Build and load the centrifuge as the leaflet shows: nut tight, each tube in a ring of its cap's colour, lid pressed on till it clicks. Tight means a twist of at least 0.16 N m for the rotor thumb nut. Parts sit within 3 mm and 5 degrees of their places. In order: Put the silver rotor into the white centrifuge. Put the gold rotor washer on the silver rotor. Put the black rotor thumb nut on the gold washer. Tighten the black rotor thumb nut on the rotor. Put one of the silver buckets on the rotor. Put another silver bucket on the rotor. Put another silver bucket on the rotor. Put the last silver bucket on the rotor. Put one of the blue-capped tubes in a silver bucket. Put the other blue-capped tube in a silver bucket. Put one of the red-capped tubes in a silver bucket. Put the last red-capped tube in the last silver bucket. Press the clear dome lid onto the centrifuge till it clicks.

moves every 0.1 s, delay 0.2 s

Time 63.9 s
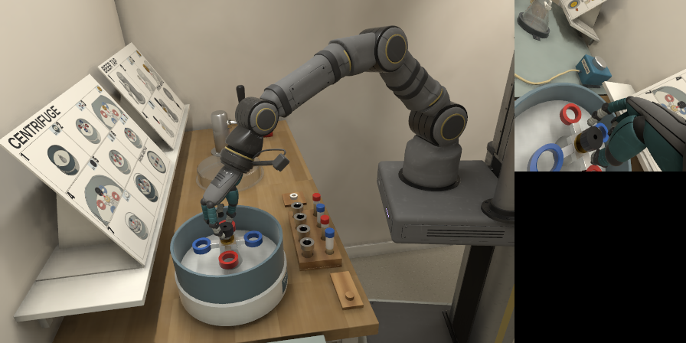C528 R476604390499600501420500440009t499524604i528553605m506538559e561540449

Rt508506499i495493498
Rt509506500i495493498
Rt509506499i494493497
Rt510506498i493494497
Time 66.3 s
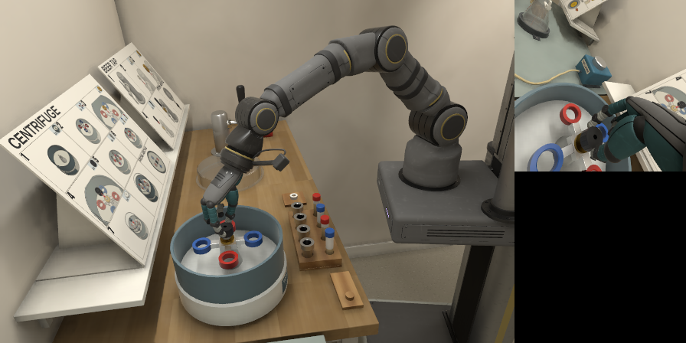C528 R476604390499600501420500440008t502524604i524552605m506538559e561540449

Rt511507498i493493498
Rt510508498i493492498
Rt510509498i495491498
hold
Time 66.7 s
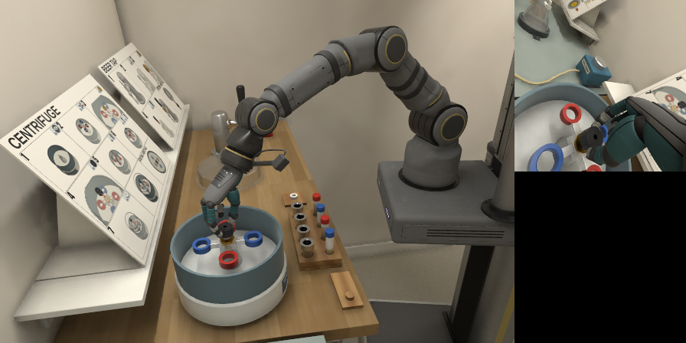C528 R476604390499600500420500440013t509521604i517555606m506538559e561540449

Rt504499499i497501499
Rt502496499i498504499
Ri499504500
Rt497497500i504503500
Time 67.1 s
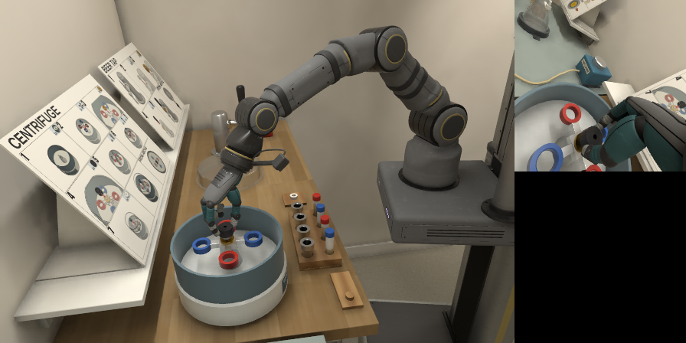C528 R476604390499600500420499440017t514518604i512558605m506538559e561540449

Rt490500500i510500500
Rt485504500i514496500
Rt486507500i513494500
Rt494508500i506493499
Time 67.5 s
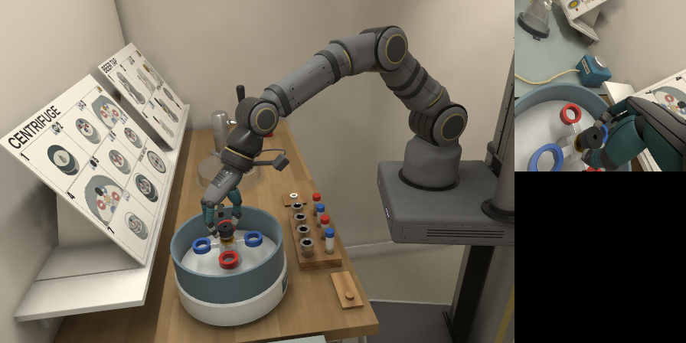C528 R476604390499600501420500440019t506517604i522559606m506538559e561540449

Rt502510500i499491499
Rt507511499i494489498
Rt508507500
Rt508506500i495493498
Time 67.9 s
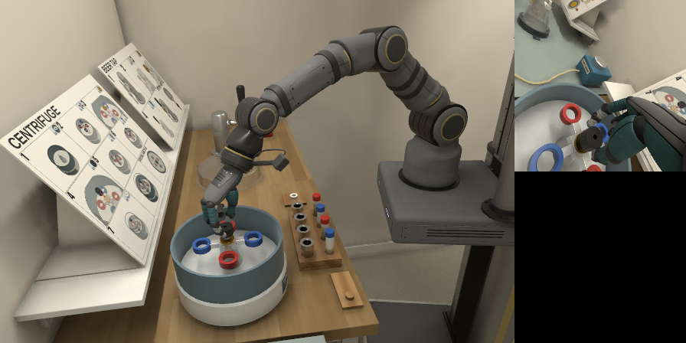C528 R476604390499600501420500440006t500525604i526551605m506538559e561540449

Rt508506499i494493497
R500500501t509506499i494494498
Rt510506498i493494497
Rt511507498i493493497
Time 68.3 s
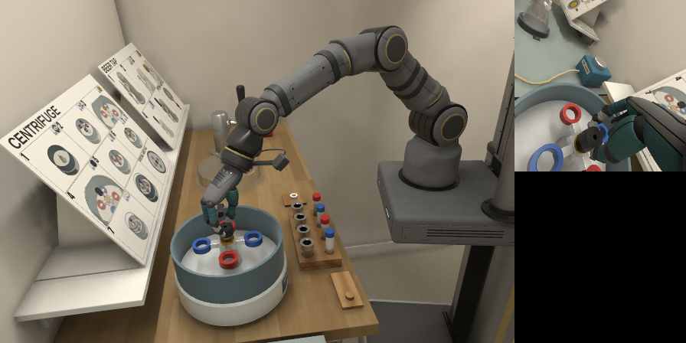C528 R476604390499600500420499440009t503523604i524552606m506538559e561540449

Rt510508498i493493497
Rt510509498i495492498
Ri496491498
Rt504500500i497500500
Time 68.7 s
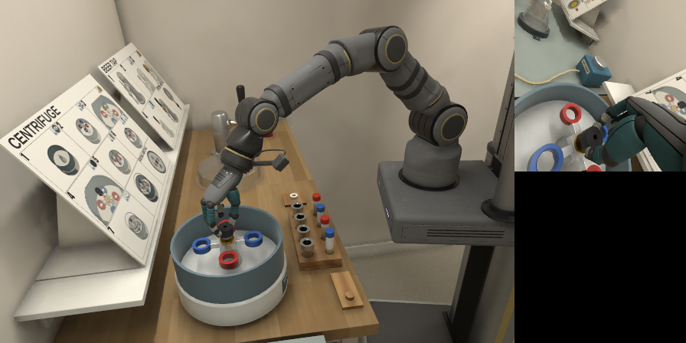C528 R476604390499600500420499440013t511520605i516556606m506538559e561540449

Rt503497500i498502500
Rt502495499i499504499
Rt499497499i502503499
Rt492499500i507502500
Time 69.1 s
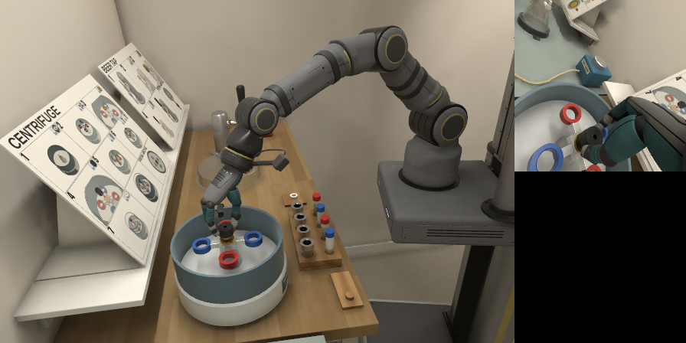C528 R476604390499600500420500440017t515518604i512558606m506538559e561540449

Rt486503500i513498500
Rt485506500i514495500
Rt491507500i509493500
Rt498508500i501492500
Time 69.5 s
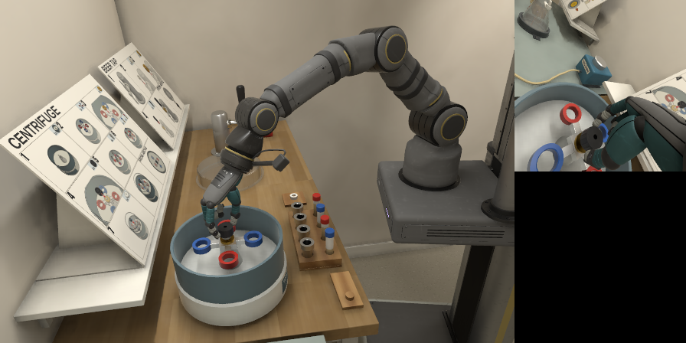C528 R476604390499600501420500440016t502518604i525558605m506538559e561540449

Rt505510499i495490498
Rt507511499i494489498
Rt508507500i495492498
Ri495493498
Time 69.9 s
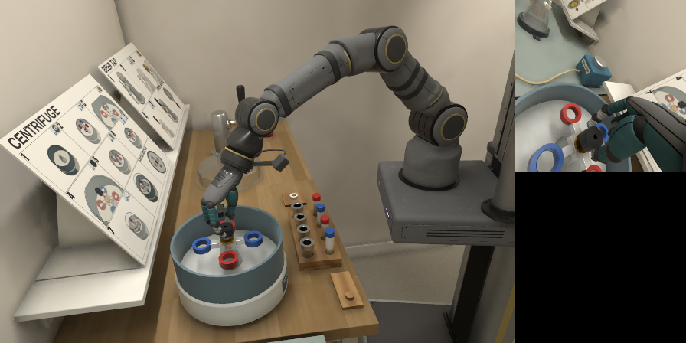C528 R476604390499600501420500440007t500525604i526551606m506538559e561540449

Rt509506499i494493497
Rt510506498i494493497
Rt511506498i494493497
Rt511507498i494493497
Rt510508498i494492497
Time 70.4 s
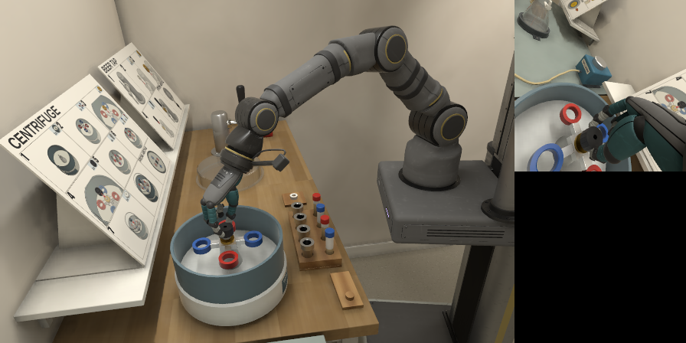C528 R476604390499600500420500440010t504523604i522554606m506538559e561540449

Rt509509497i495491497
hold
Rt503499500i498501500
Rt502496500i499504500
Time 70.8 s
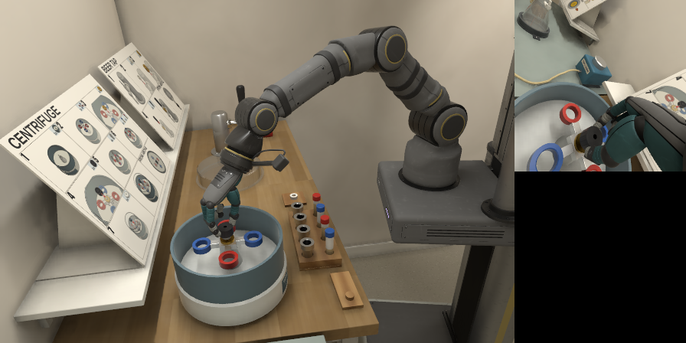C528 R475604390499600501420500440014t511520604i515556606m506538559e561540449

Rt501496500i501504500
Rt496498500i505502500
Rt490501500i510499500
Rt487505500i513495500
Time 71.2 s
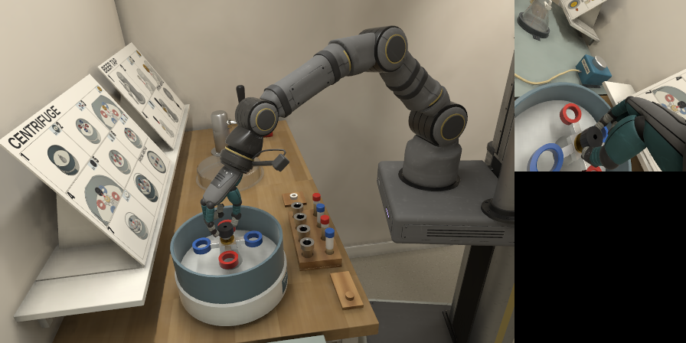C528 R476604390499600500420500440019t513516604i514559606m506538559e561540449

Rt489507500i510494500
Rt496508500i504493500
Rt503510499i497491498
Rt507511499i494489497
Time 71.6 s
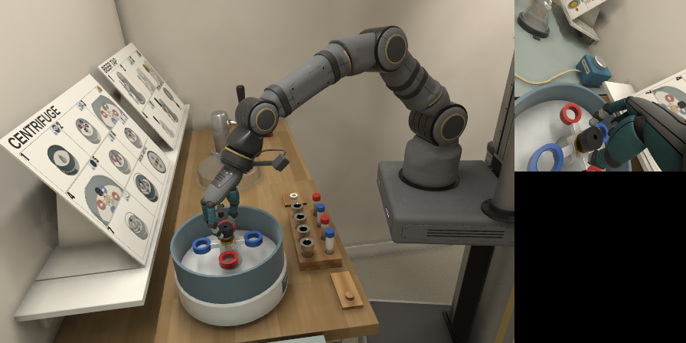C528 R476604390499600501420500440013t499521604i528555606m506538559e561540449

Rt508507500i495492498
hold
hold
Rt507506499i495493498
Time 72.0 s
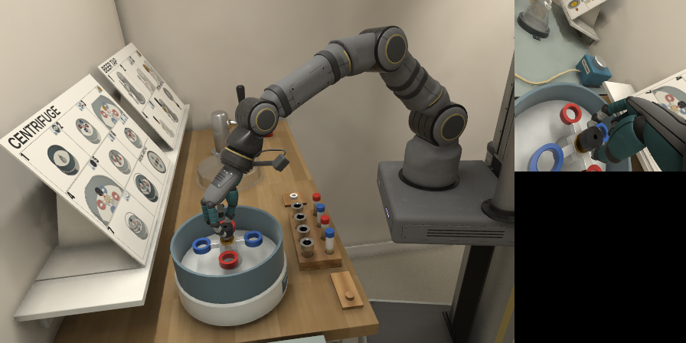C528 R476604390499600501420500440006t501525604i526551605m506538559e561540449

Rt507506499
Rt508506499
Ri496493497
Ri496493497
